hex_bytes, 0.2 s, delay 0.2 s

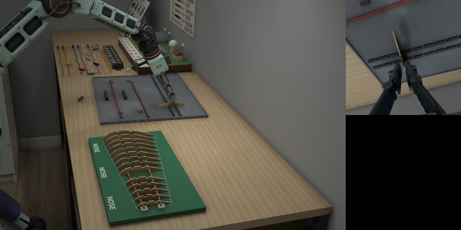R 18 627 1553, 41 90 10, -23 0 97, 11. Base. Camera 1537, 1 42 91, 100 -3 0

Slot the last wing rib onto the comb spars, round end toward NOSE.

8297FF855800800800EB9800800800
